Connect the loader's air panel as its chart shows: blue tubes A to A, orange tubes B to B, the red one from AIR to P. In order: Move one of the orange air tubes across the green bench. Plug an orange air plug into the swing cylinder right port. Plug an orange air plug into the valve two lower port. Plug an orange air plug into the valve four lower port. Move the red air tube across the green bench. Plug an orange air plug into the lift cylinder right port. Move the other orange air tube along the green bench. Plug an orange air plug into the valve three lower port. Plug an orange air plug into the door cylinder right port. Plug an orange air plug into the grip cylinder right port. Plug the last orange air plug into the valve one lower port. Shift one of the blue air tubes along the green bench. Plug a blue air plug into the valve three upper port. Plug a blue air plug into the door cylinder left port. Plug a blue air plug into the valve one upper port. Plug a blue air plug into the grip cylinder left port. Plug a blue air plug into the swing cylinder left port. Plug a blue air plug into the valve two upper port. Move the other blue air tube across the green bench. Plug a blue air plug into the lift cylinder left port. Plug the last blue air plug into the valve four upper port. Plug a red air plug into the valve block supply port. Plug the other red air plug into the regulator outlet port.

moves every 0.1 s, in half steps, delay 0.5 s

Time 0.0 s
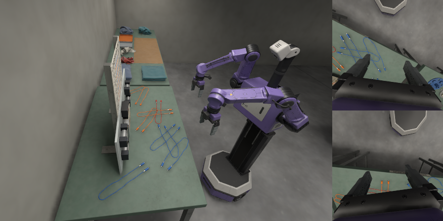C539 R580690539499600499541499409094e648591521 L572669423499600499542500409094e657610422

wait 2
R494506494498504502500
R482514484492512506500e486496516
R469526471486524510500e475494531
R455536457480534514500e465492545
R443544445474546515500e455494557
R434546430466558517500e444498571
R426546420458572517500e436502585
R418540412448584517500e430510596
R410532410440596515500e426518606
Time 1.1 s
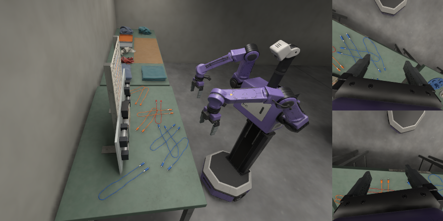C539 R578692537497600496536497407094e646591523 L572669423499600499542500409094e657610422

R406524414434608510500e423530616
R404512424426618504500e423544624
R403502440420626498500e427556628
R407492464416632492500e433570630
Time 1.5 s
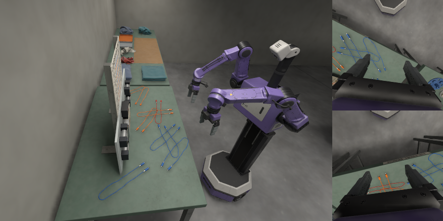C539 R565700524483596479502480402094e635590537 L572669423499600499542500409094e657610422

R412490492414636486500e441582631
R418486514414638482500e449592629
R429490538414638478500e459598621
R443496559417634476500e469602611
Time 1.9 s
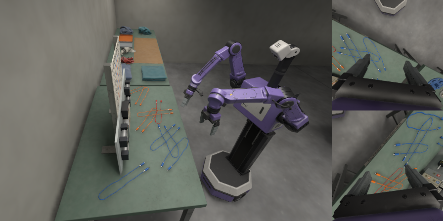C539 R550703511463586465457450425094e625594550 L572669423499600499542500409094e657610422

R458504573423628474500e480602600
R474512579429620474500e490598586
R488518580439610475500e496588570
R498522576447596477500e501578556
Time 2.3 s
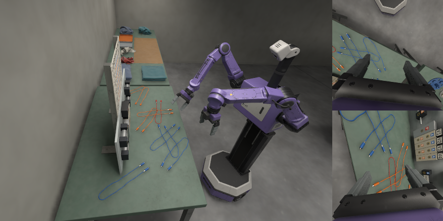C539 R532701509437570467423437513094e613609575 L572669423499600499542500409094e657610422

R504522566456580479500e505564544
R509518552466564483500e505552534
R509516538478546487500e503536522
R507510522488528492500
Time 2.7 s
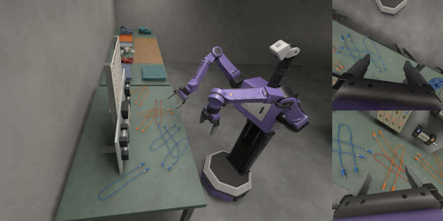C539 R525702522430570485453470583094e611626590 L572669423499600499542500409094e657610422

R504504510
hold
hold
hold
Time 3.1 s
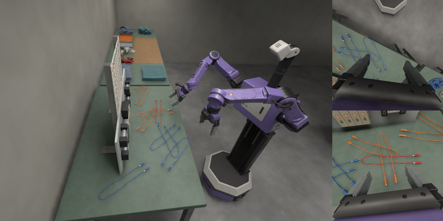C539 R526706534434576498493496600094e612635596 L572669423499600499542500409094e657610422

R500500500500500500460 L506504492500508498493
R500500500500500500460 L512508482502516496486
R500500500500500500460 L521514466504530492500
R500500500500500500474 L529520451504544490492
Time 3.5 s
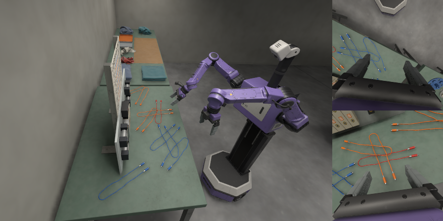C539 R527707536436577501501500600094e612636597 L572669423499600499542500409094e657610422

L540530435502560486500
L546536421502572482493
L552540413501580478500
L556540409499586476493
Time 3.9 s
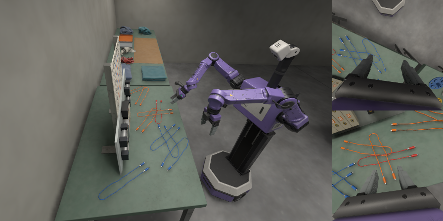C539 R527707536437577501501500600045e612636597 L574670421501600500535500406080e658610420

L556540405495588478500
L556540403493590478492
R502498500 L554542403488590480500e525508449
L552542403486590480493e531506447
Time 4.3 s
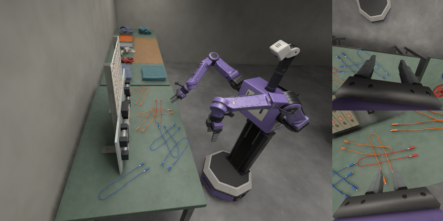C539 R527707536437577501501500600028e612636597 L581675409510600499498500400065e659611412

L552544405482588482500e539502445
L550542407482588484493
L550542409480590488500
L548540409478590489493
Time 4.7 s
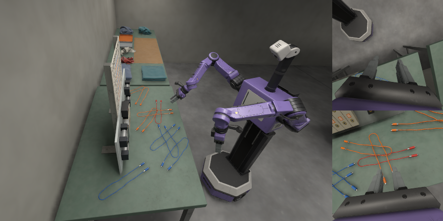C539 R527707536437577501501500600028e612636597 L591682394519597488449500414050e662613404

L548542407476590493500
L548542407476590495500e592516424
L550542407476590497500e608528416
L548542411476590501500e622544413
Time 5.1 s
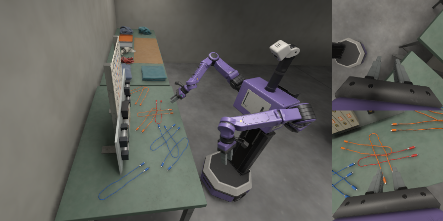C539 R527707536437577501501500600028e612636597 L600690378518594470414500449036e669613394

L546542417478588503500e634558417
L542542425480584508503
L538536435482574508500
L531530447484562508500
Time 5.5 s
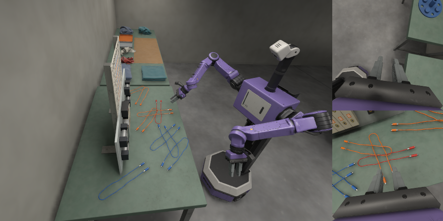C539 R527707536437577501501500600028e612636597 L608697362500588453400500499029e683615382

L525522461488546508496
L519516474492532506500
L510508484494520504500
hold
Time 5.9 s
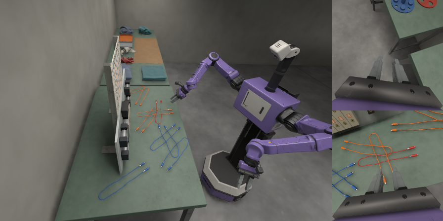C539 R527707536437577501501500600028e612636597 L616704348474582449411499545032e705626369

hold
hold
hold
R500500500
